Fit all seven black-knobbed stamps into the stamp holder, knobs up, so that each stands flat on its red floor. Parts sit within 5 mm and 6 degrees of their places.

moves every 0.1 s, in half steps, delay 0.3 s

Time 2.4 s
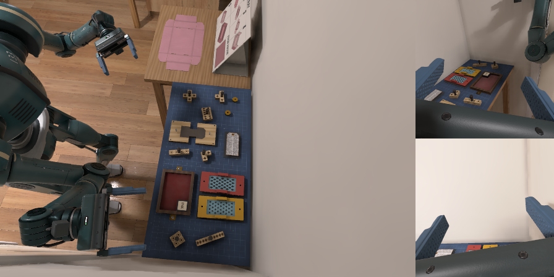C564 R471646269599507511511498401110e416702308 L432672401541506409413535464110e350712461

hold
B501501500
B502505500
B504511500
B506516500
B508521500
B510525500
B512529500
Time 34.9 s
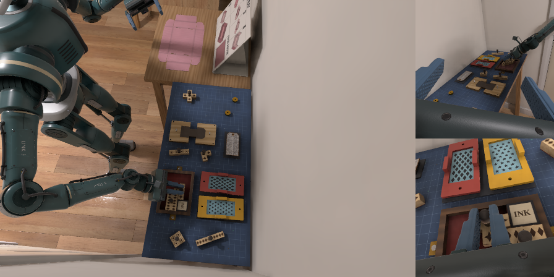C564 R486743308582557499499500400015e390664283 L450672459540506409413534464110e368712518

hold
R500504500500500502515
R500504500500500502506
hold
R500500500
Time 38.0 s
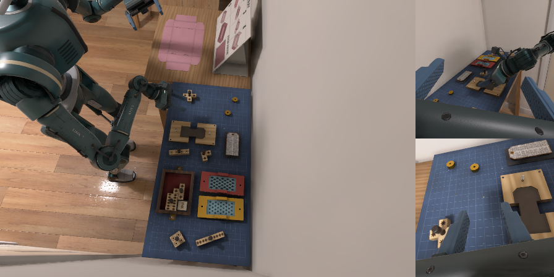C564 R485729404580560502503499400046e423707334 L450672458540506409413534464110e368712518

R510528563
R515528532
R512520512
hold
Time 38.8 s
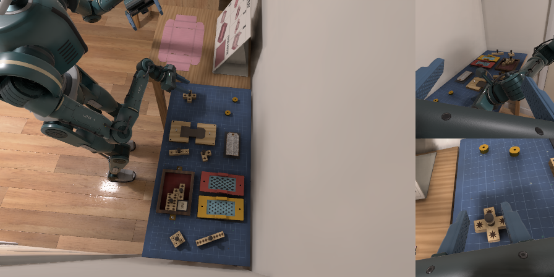C564 R488735427580560503504499400046e426709353 L450672459540506409413535464110e368712518

R512534496
R510532498500500500488
R506528499
R504520499
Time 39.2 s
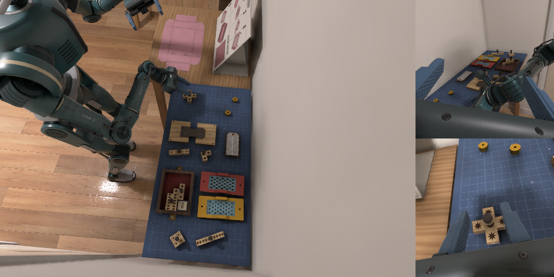C564 R490740426580560503504500400039e425710353 L450672459540506409413534464110e368712518

R502512498
hold
hold
R500500500500498500478
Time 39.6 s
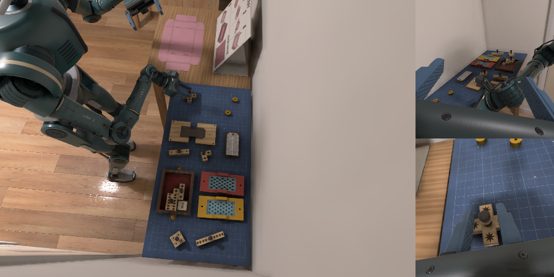C564 R491744426580560503504500400033e425710353 L450672459540506409413534464110e368712518

hold
hold
hold
hold
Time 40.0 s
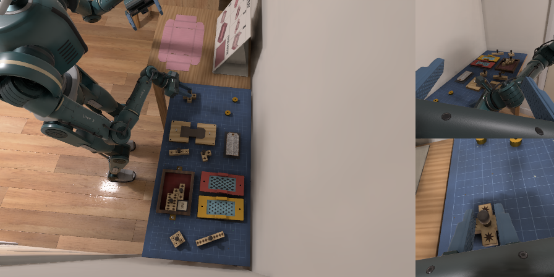C564 R491744426580560504505500400019e425710353 L450672459540506409413534464110e368712518

hold
R500500500500502500495
hold
hold
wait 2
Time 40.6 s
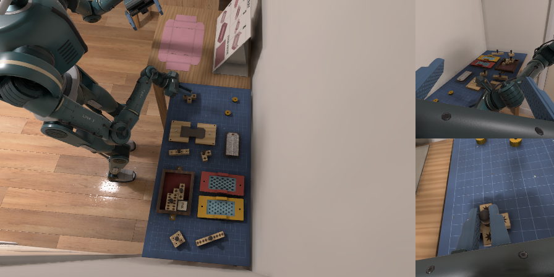C564 R491744426580560503504500400015e425710353 L450672459540506409413534464110e368712518

hold
R500476500
R500450498
R500428486
R497426470
R493440442
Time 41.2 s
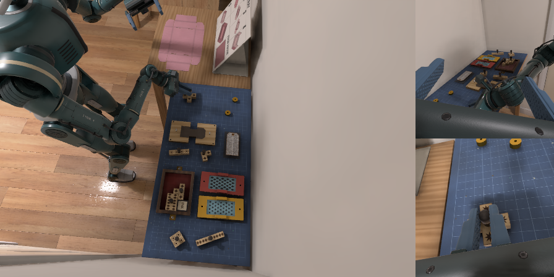C564 R491739426580560503504500400015e426709353 L450672459540506409413534464110e368712518

R489462415500502500500
R486480399e474496411
R486486395500502500500
R484490393500504498500
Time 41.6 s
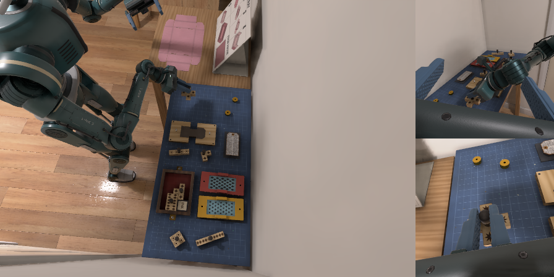C564 R489727414580560503504500400015e427707342 L450672459540506409413534464110e368712518

R482492394
R483494391
R486496393500502500500
R486496393500504502500
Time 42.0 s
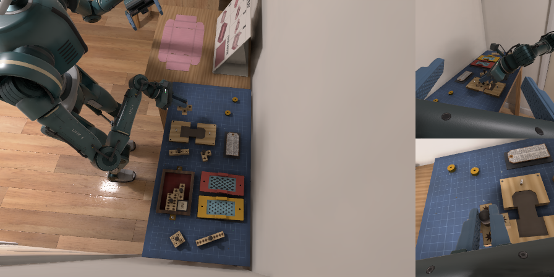C564 R485724392580560502502500400015e419703321 L450672459540506409413534464110e368712518

R486494393
R486496393498504500500
R486500395
R486506395
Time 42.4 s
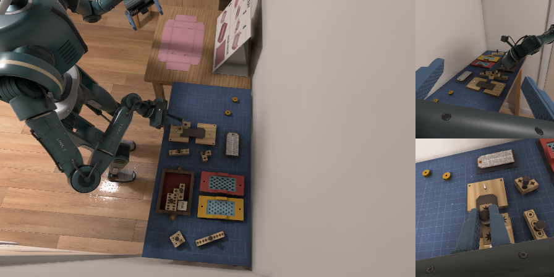C564 R482723369580560501500500400015e408692301 L450672459540506409413534464110e368712518

R486508395500502500500
R488510395500504500500
R490510394
R488512395500502500500
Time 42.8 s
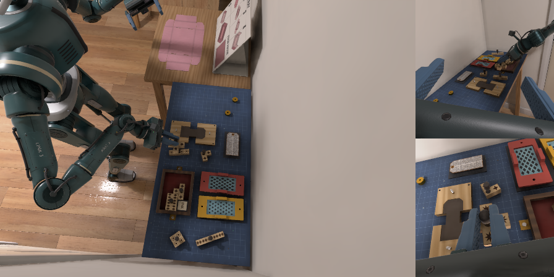C564 R479724347580560499499500400015e396674287 L450672459540506409413534464110e368712518

R486516395498502500500
R487532413498502500500
R490548437
R495550466500502500500
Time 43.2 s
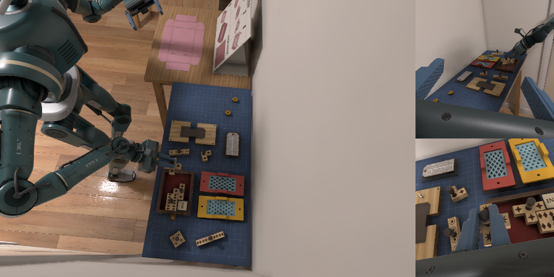C564 R476727324580560497497500400015e388655281 L450672459540506409413535464110e368712518

R498542486
R499524496
hold
hold
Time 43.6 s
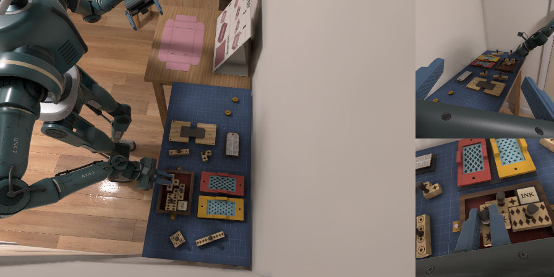C564 R475736316580560496496499400015e387655281 L450672458540506409413534464110e368712518

R500500500
hold
R502502500
R504502499
R502502498
R502504498
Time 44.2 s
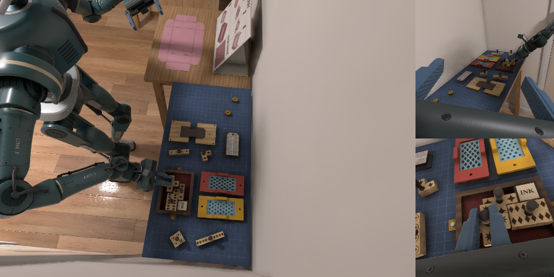C564 R475737315580560496496499400015e387656281 L450672459540506409413534464110e368712518

R501508496
R503512495
R501510496
R500508498
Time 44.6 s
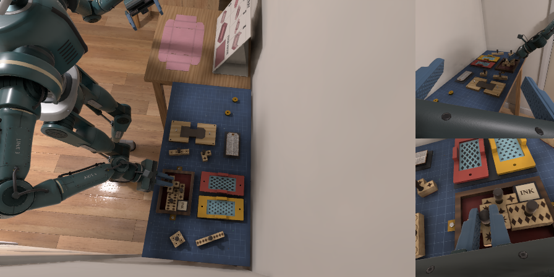C564 R475738315580560496496499400015e388657281 L450672459540506409413534464110e368712518

R500508500
R500512500
R500512500
R500512500
